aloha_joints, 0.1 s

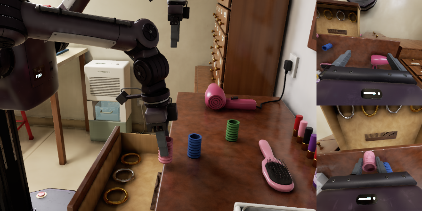R joints -56 143 55 94 -68 17 145, 563 -219 822, 18 0 -98, 0 100 0, 37. L joints 145 2 -146 62 -85 70 124, 556 152 1032, 0 0 -100, 0 100 0, 110. Torso joints 524. Camera 623 -855 1195, -11 92 -38, 99 13 1
[2.524, 0.033, -2.552, 1.084, -1.475, 1.216, 2.156, 1.00, -0.976, 2.498, 0.957, 1.643, -1.195, 0.300, 2.530, 0.34, 0.524]

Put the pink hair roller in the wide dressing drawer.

[2.523, 0.032, -2.552, 1.083, -1.475, 1.216, 2.156, 1.00, -0.935, 2.434, 0.951, 1.732, -1.212, 0.286, 2.545, 0.31, 0.524]
